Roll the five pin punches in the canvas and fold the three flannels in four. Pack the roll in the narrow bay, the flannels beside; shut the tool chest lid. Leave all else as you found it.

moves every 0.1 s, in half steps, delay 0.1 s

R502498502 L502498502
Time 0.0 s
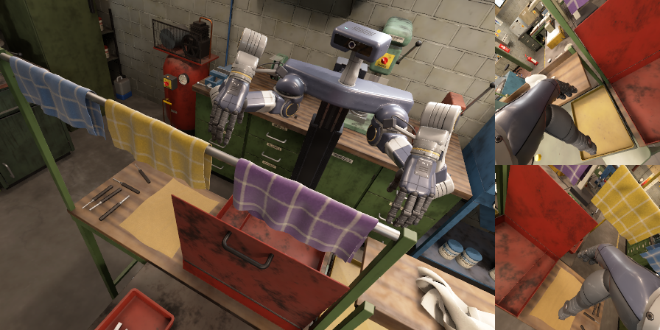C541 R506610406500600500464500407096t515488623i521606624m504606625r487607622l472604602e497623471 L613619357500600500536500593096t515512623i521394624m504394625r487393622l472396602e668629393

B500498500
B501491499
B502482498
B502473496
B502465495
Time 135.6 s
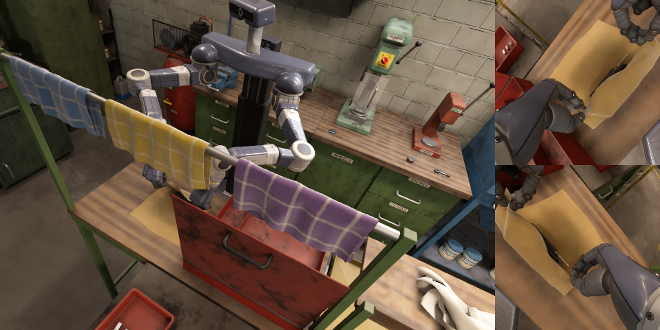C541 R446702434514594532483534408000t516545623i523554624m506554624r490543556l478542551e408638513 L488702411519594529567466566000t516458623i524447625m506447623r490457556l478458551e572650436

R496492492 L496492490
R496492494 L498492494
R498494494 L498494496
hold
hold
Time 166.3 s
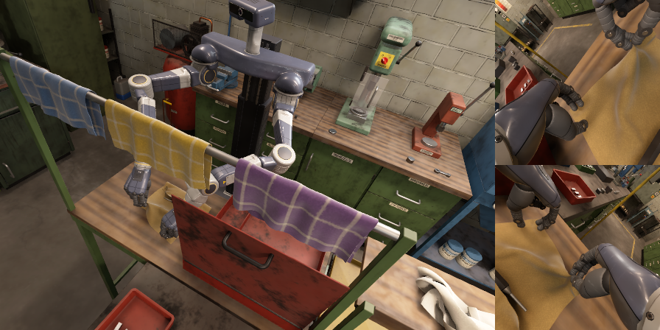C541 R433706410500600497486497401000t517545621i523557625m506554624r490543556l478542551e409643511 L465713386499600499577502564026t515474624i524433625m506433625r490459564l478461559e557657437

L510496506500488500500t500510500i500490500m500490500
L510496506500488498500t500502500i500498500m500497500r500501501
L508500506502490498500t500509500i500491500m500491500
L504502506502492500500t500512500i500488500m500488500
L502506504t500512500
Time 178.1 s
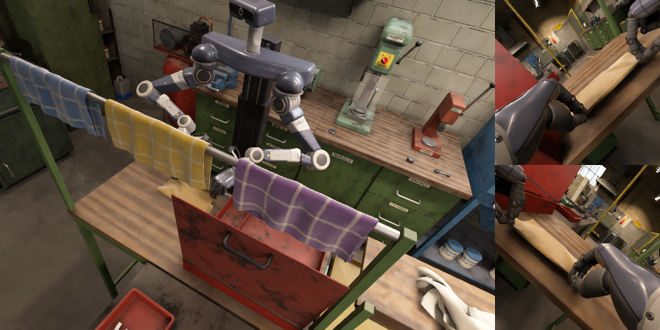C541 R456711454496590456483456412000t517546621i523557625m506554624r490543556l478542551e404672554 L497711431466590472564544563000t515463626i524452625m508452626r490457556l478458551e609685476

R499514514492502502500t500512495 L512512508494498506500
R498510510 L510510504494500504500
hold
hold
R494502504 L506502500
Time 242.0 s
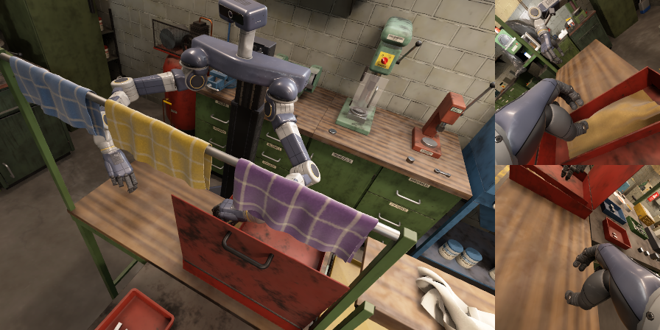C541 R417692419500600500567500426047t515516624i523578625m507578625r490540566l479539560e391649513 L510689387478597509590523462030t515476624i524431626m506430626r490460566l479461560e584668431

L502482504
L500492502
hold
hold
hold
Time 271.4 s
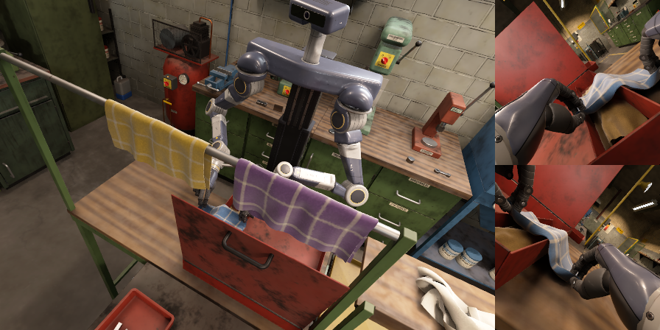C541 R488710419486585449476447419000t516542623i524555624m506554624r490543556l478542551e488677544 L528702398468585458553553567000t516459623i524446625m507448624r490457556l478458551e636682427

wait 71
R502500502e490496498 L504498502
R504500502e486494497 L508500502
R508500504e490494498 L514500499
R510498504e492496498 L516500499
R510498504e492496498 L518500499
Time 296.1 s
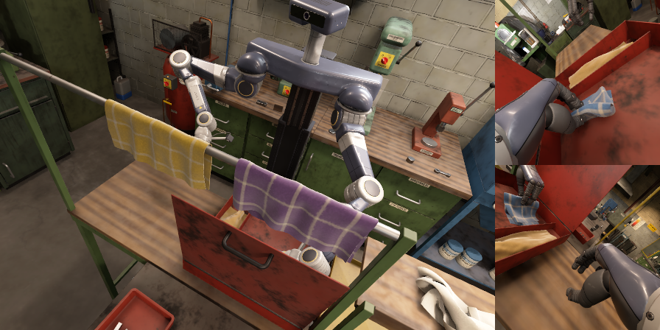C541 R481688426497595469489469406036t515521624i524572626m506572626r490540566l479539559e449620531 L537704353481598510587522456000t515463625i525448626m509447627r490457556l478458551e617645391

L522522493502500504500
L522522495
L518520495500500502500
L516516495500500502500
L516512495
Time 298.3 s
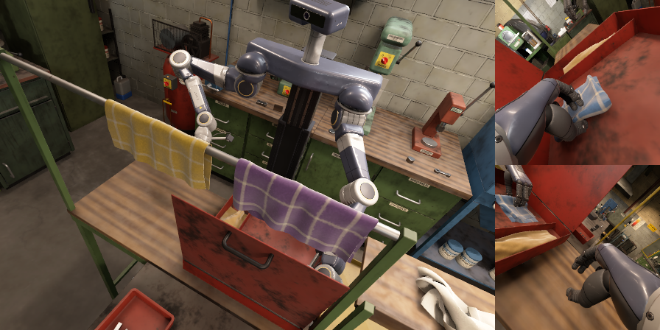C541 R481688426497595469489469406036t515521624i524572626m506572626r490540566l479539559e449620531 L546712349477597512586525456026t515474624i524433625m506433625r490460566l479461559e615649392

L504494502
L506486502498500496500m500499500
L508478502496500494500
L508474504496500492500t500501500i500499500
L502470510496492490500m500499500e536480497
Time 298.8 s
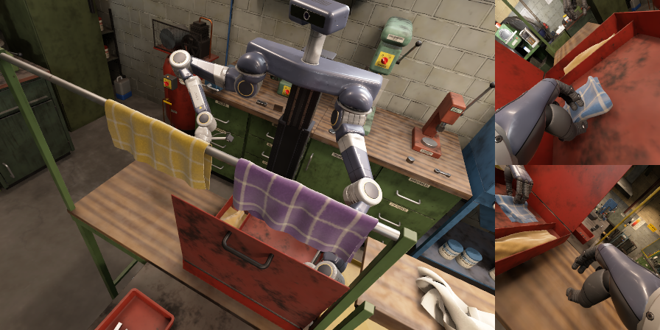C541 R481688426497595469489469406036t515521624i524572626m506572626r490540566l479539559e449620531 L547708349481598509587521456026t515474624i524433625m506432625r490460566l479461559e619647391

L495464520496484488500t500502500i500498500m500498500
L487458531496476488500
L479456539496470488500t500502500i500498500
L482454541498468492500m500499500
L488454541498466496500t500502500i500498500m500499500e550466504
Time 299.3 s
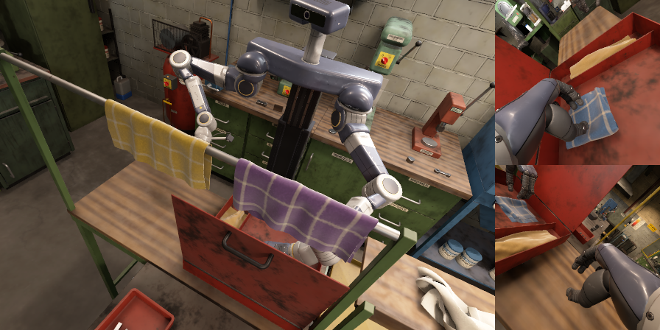C541 R482688426497595469489469406036t515521624i524572626m506572626r490540566l479539559e449620531 L544697356491600502597510476031t515476624i524430625m506430625r490460566l479461559e635641392

L494454540500466500500e550462506
L498456540500466504500m500499500e546464508
L501458538500466504500e540460508
L501458538500466504500t500501500i500499500m500499500e534450507
L499456538500464504500m500499500e526438505
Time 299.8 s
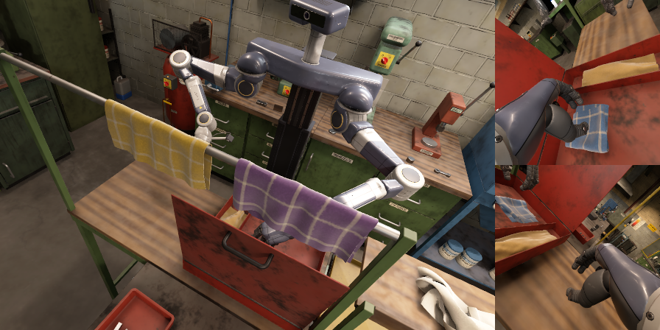C541 R482688426497595469489469406036t515521624i524572626m506572626r490540566l479539559e449620530 L543686366489599498599511509034t515478624i524429625m506429625r490460566l479461559e647629394

L499458536500466504500m500499500e518430503
R500500502 L499466530500472504500e510440504
L501478522502480504500e500458502
L500488512502490502500
hold
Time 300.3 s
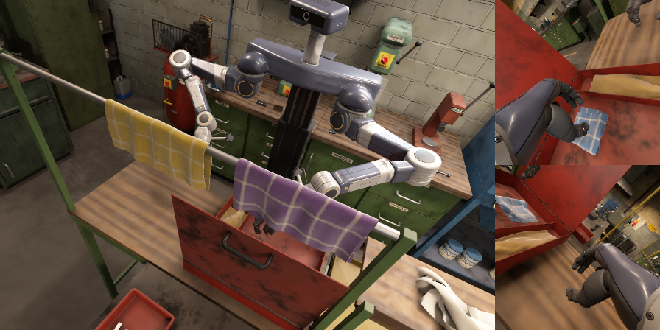C541 R481688426497595469489469406036t515521624i524572626m506572626r490540566l479539559e449620530 L543678373487599495594514530035t514478624i524428625m506428625r490460566l479461559e650614395

hold
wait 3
L500498504
hold
hold
hold
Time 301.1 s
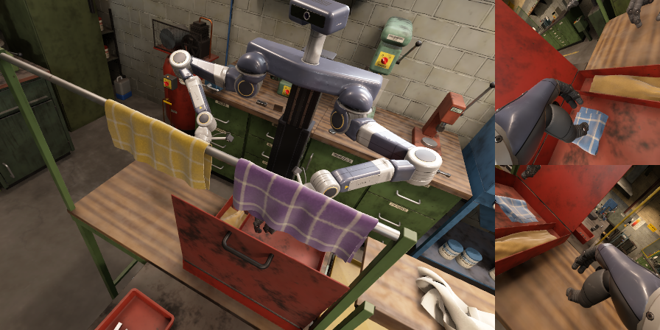C541 R481688426497595469489469406036t515521624i524572626m506572626r490540566l479539559e449620530 L543678373487599496594514530035t514478624i524428625m506428625r490460566l479461560e650614395

R500478498498502500500i500501500 L496480504498496504500t500501500i500499500
R498454494496502500500t500499500m500501500 L492460508496492506500t500502500m500499500
R494428488492502502500 L486438513494488508500
R493416486490504502500 L483428515494488510500e498464504
R498444492e504466502 L488450510496492508500e498476502
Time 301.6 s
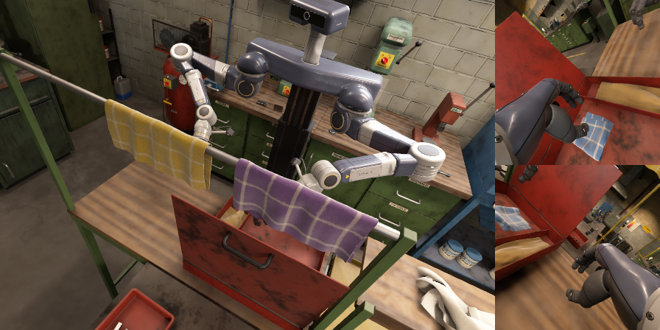C541 R480674423495593464487464408038t514521624i524573626m506573626r490540566l479539559e450609531 L539666375481598491591521537038t514480624i524427625m506427625r490460566l479461559e650608396

R500480498e500506506
R500492498498500500500i500501500m500501500e500526508 L500494502498498502500i500499500m500499500
R496462494494502500500e504490508 L492468506496494506500
R494426490492502502500e510448506 L484438513494490510500e498506498
R496438494494502502500e508464506 L488448510496492508500e498516494
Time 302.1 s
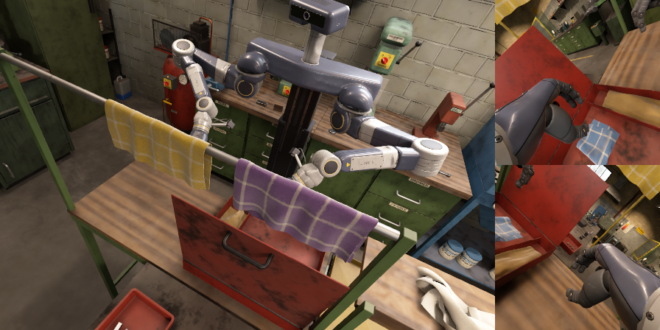C541 R479663421494592461486460409039t514520624i524574626m506574626r490540566l479539559e451605533 L537657376477596487587527541039t514480624i524426625m506426625r490460566l479461559e650607396

R500476500e500510508 L498480506498496502500e496512496
R500494500t501499500e496534508 L500494502t501501500e496502498
R494466494496502500500e500512506 L490472506498494504500e494492498
R489426486490504502500t500498500i500501500m500501500 L480436513494488510500i500499500m500499500e488490494
R489404484488504502500e510458504 L479416519491486514500t500501500e482490493
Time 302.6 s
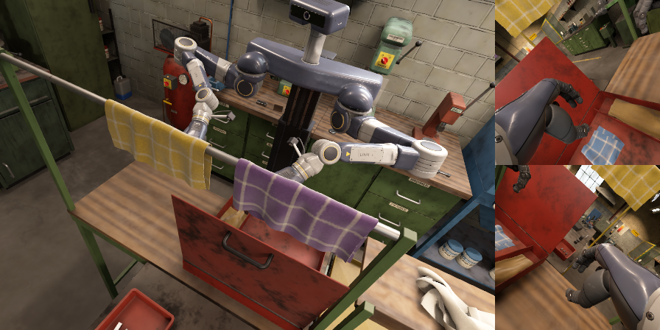C541 R477650419492590456484455412041t515519624i524574626m506575626r490540566l479539559e452605535 L533645378472594482582533546040t515481624i524426625m506425625r490460566l479461560e649607395

R493398484488504502500i500501500e506482504 L481414519491484514500t500501500i500499500m500499500e473504487
R491398484488504502500e498508498 L479414515492484512500e467500485
R489402482490504502500t500499500i500501500m500501500e490522490 L476416511492484512500t500501500i500499500m500499500e461490485
R487402480490504500500e487520478 L474414507493484514500t500501500e459482488
R487402478488504500500t500499500i500501500e485514469 L474414505493484514500t500502500i500499500m500499500e451494484
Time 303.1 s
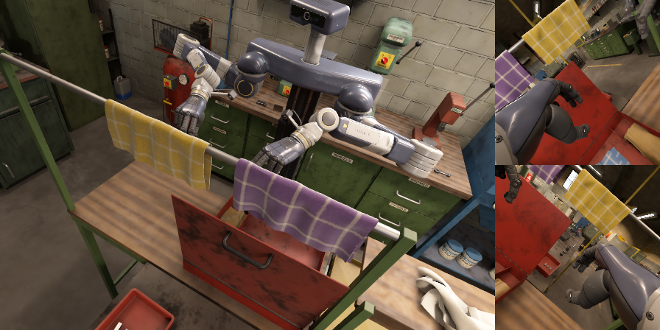C541 R474625414489585449482448417043t515518624i524576626m507576626r490540566l479539559e452605534 L527624380465589471570546554042t515482624i524424625m506424625r490460566l479461560e640605392

R489402474488504502500e482514457 L476412501490486512500t500501500e447488484
R489406470490502504500t500499500i500501499m500501499e482510447 L474410497490488510500t500501500i500499500m500499500e448478490
R489408468490502502500e483514435 L472408489490490508500e442480492
R487406468490504502500t500499500i500501500m500501500e485510431 L469406485490490508500t500501500i500499500m500499500e436488492
R487406466490504502500e489510420 L469408481490490508500e440478498
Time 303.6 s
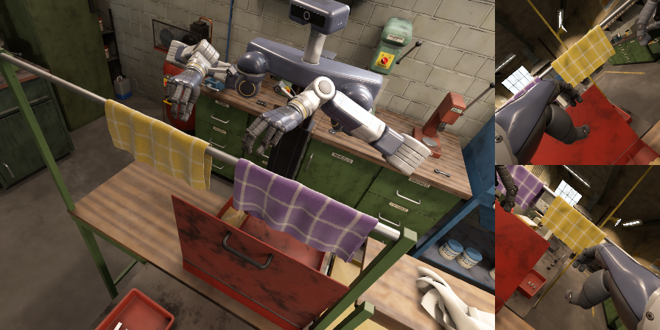C541 R470599405486580441481440423045t515517624i524577625m507577625r490540566l479539559e447607519 L519599378460582460559557558045t515483624i524423625m506423625r490460566l479461560e624601389

R487406464490502504500t500499500i500501500m500501500e493512410 L469408479488490510500t500501500i500499500m500499500e438482498
R487408462490502504500e498512402 L469408477488490510500e438482502
R486410460488504502500t500499500m500501500e506510398 L469412473488488510500t500501500e440480506
R482418455488504502500e514508397 L467420467488488510500e432496507
R478428449490504504500e519492417 L464430461490490510500e434500507
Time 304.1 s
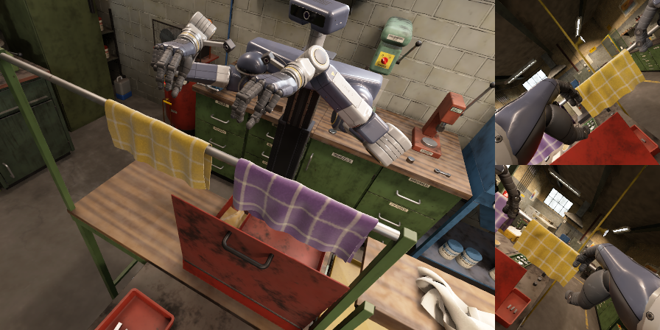C541 R465574394483574435480432429047t515516624i524578625m507578625r490540566l479539559e448610493 L509574370458574448548567557047t515484624i524422625m507422625r490460566l479461560e607595390

R476448443494504502500 L462450453492494506500
R474466441 L464468447
R474484439496502502500 L466486443496498502500
R474496437496502502500 L468498439
R476502447 L472504449498498502500
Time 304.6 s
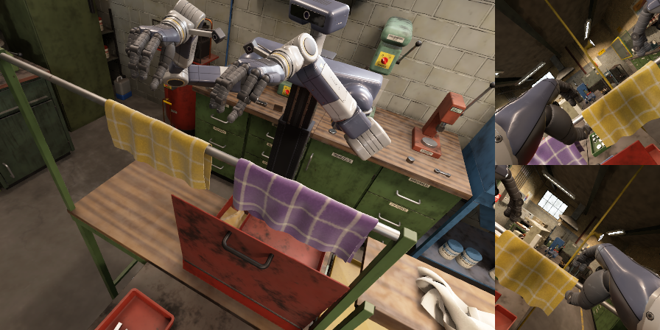C541 R455567375480572433480430431047t515516624i524578625m507578625r490540566l479539559e453606479 L497567353458572444544570557047t515484624i524422625m507422625r490460566l479461560e595595393

R483502463e509498480 L479502463e482500505
R491500482e506498492 L491500482e492498504
L500496498
R504496504498502500500
hold
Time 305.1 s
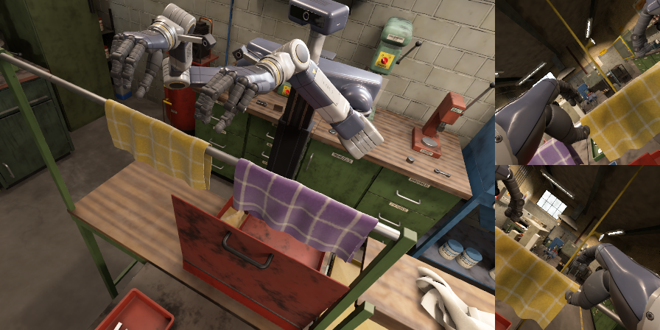C541 R453567371480571433479430432047t515516624i524578625m507578625r490540566l479539559e454605477 L495567350458571443543571556047t515484624i524422625m507422625r490460566l479461560e593594394

hold
hold
hold
hold
L506498502
hold
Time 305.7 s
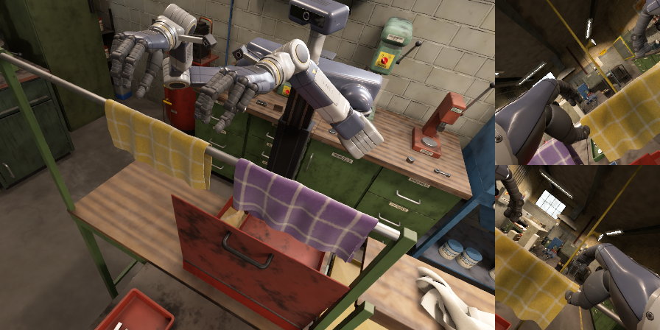C541 R453567371480571433479430432047t515516624i524578625m507578625r490540566l479539559e454605477 L495567349458571443543571556047t515484624i524422625m507422625r490460566l479461560e593595394

R504498502 L504500502
hold
hold
R498504498 L502502498
R494508494t500501500m500499500 L500508492t500499500i500501500
R488514490t501506499i499498500m500497499r500500499l500501499 L495516484t501495500i499503500m500503500r500500499l500500499
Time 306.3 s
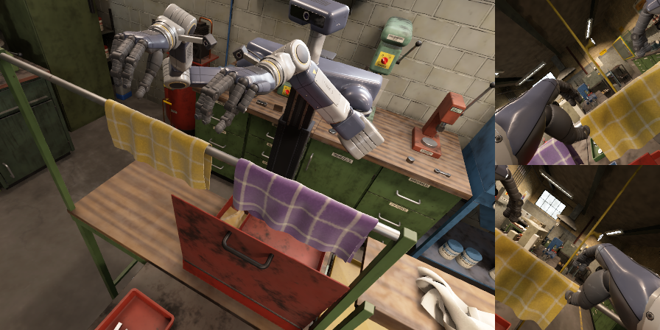C541 R453568370480571433479430432047t515516624i524578625m507578625r490540566l479539559e454606476 L495568349458571443543571556047t515484624i524422625m507422625r490460566l479461560e593595394

R483520487t500503500i500497500m500497500r499500500l500501500 L493520480t500497500r500499500l500500501
R483520485t501506499i500497500m500497499 L493518482t501491499i499505499m500505499r500500499l500500499
R487518486t501514498i499493500m500493499r500500498l500500498 L493516484t500498500i500503500m500503500r500500501l500500501
R494514490t500500501i499500500m500499500r501500500l500499500 L496514488t500495500i500503500m500503500r500501500l500500499
R498512490t500508499i500495499m500495499r500500499l500500499 L498512490t501487497i500507499m500507498r500500498l500500498
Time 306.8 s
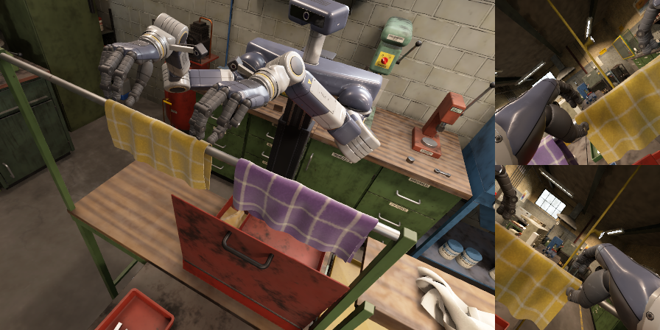C541 R448573366480571433479430432029t516527623i523572625m507572624r490540565l479539558e454609475 L492573343458571443543570556035t516478624i523428625m506427625r490460566l479461559e591598393

R500510492t499496501i501498500m500499501r500500501l500500502 L500510492t500499500i500501500m500501500r499500500l501500500
R500508494t500506499i500496500m500497500l501500500 L500506494t500491498i500506499m500506499r500499499l500500499
Rt500496501i500500501m500500501r500500501l500500501 L500502498t499506502i501498501m500499502r500500502l500500501
Lm500499501r500500501l500500501
L504498502t499506502
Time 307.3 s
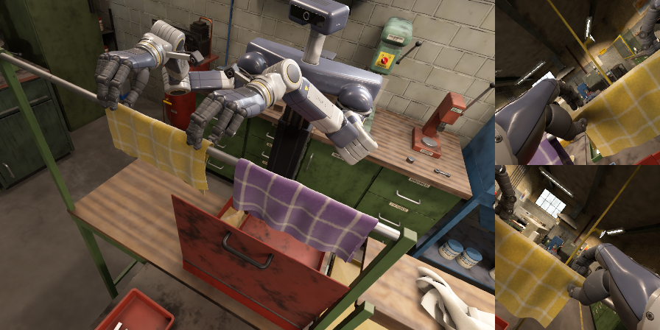C541 R447575364480571433479430432028t515527624i523570625m507570625r490540566l479539559e454611474 L491575341458571443543570556026t515473624i524432625m507432625r490460566l479461559e591600393

Lt500503500i500499500
Lt500501500
hold
hold
R504496502
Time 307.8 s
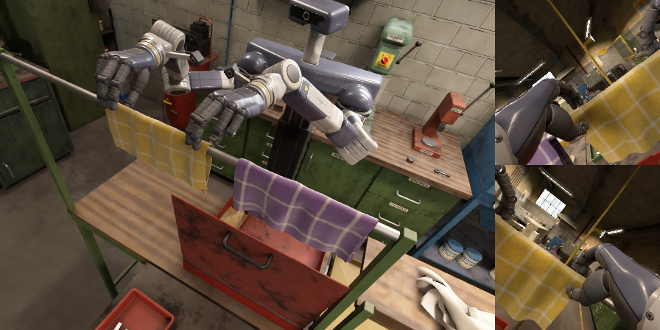C541 R447575365480571433479430432031t515524624i524570626m507570625r490540566l478539560e454611474 L491575341458571443543571556032t515477625i524430625m507430625r490460566l479461559e591600393

hold
hold
hold
hold
Rt500503500i500496500m500497500 Lt500496500i500504500m500504500
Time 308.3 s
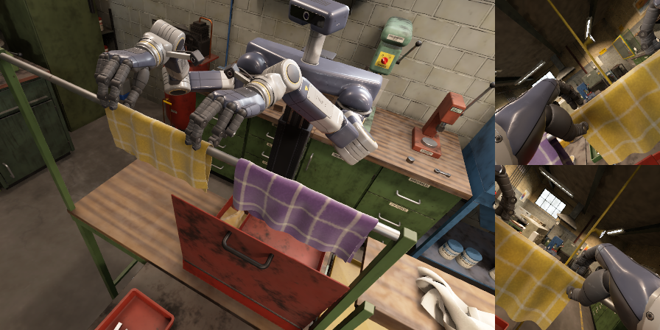C541 R447575365480571433479430432031t515524624i524570626m507570625r490540566l478539560e454610474 L491575341458571443543571556032t515477625i524430625m507430625r490460566l479461559e591600393

Rt500505500i500494500m500495500 Lt500494500i500505500m500505500
Ri500494500m500495500 Lt500494500i500505500m500505500
Rt500504500i500495500m500495500 Lt500495500i500505500m500505500
Rt500502499i500498499m500499499 Lt500496499i499502499m500502499
Rt500507498i500496499m500497499r500500498l501500498 Lt500498500i500502500m500502500
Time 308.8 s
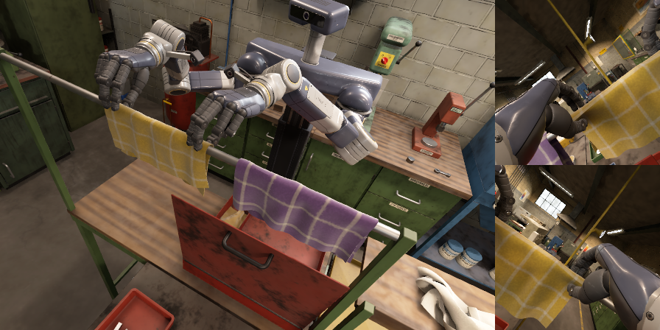C541 R447575365480571433479430432019t516529624i524563626m507564625r490540566l478539560e454610474 L491575341458571443543571556019t515471625i524437625m507437625r490460566l479461559e591600393

Rt500511497i499494498m499495498r500500497 Lt500495499i500502500m500502500
Rr500500497l501500497 Lt501491498i500504499m500504499r500500498l500500498
Rr500500497 Lt501487496i499507498m499506498r500500497
R504498502m500497499r500500497l501500498 Lt501487496r500500497l501500497
Rr500500497l500500498 Lr500500497
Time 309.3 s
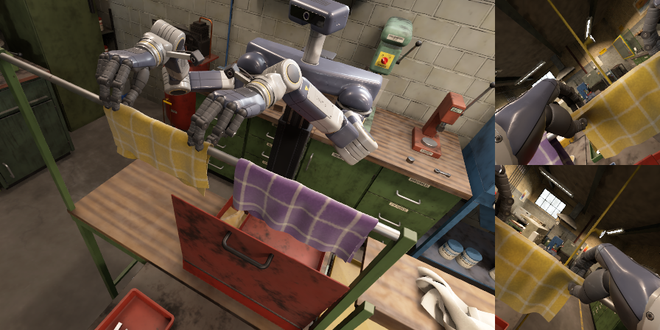C541 R447575365480571433479430432016t515531624i523563625m506561624r490540562l479539556e454610474 L491575341458571443543571556016t515470624i524438625m506439625r490460564l479461558e591600393

Rr500500497l500500498 Lm500504498r500500497l501499497
Rl500500498 Lr500500497
Rr500501497l500501498 Lr500500497l500500498
Rl500501498 Lr500499497l500500498
Ll500500498
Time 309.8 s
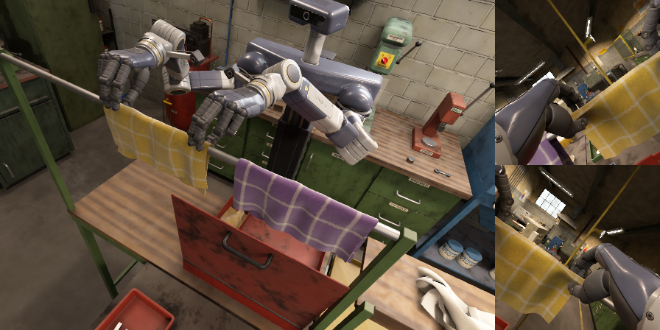C541 R447575365480571433479430432016t515531624i523563625m506561624r490540558l479540553e454610474 L491575341458571443543571556016t515470624i524438625m506440625r490460559l479460554e591600393

Rr500501499l500501499 Lr500499498l500499498
Lr500499498
Rr499502499l500501499 Ll500499499
Lr500499499l500499499
Lr500498499
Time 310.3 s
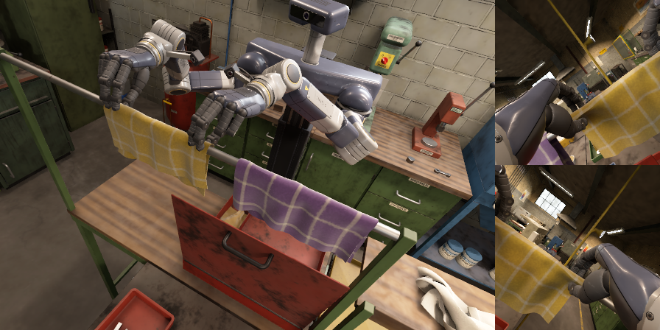C541 R447575365480571433479430432016t515531624i523563625m506561624r490542556l478541551e454610474 L491575342458571443543571556016t516470624i524438625m506440624r490458556l478459551e591600393

hold
hold
R504498504t501512497i499493498m500496499 L504498502t501485496i499507498m500505498
R504496506t501513496 L504496504
R506494506i499492498 L504494506
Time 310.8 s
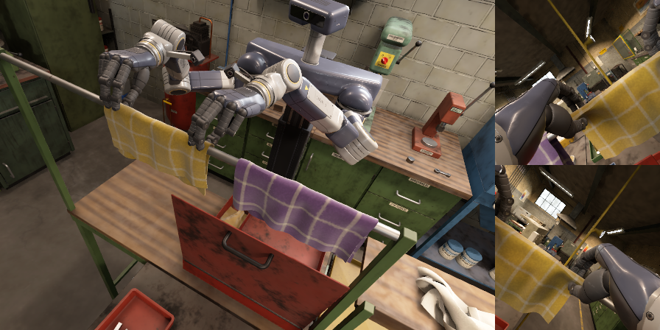C541 R447575365480571433479430432016t516532624i523563625m506561624r490542556l478542551e454610474 L491575342458571443543570556016t516470624i524438625m506440624r490457556l478458551e591599393

R506492508m500495498 L506494508t501484495
R508490510 L506492510
R508488510t500513496 L506490510
R508490510 L508488512
R506492510i499494498 L508488512i499507498
